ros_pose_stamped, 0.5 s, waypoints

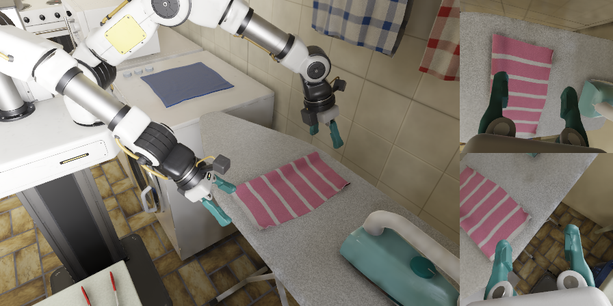R 433 322 991, 43 51 -74, 77 -64 0, 72. L 405 631 1020, 20 24 -95, 98 -12 18, 72. Camera 787 108 1463, -66 41 -63, 54 84 -1
right_pose: {position: {x: 0.4332, y: 0.3219, z: 0.9909}, orientation: {x: -0.845, y: -0.397, z: -0.325, w: 0.150}}
right_gripper: {position: 0.0718}
left_pose: {position: {x: 0.4051, y: 0.6308, z: 1.0203}, orientation: {x: -0.731, y: -0.664, z: -0.156, w: 0.020}}
left_gripper: {position: 0.0720}

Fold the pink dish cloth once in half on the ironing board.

finished: true
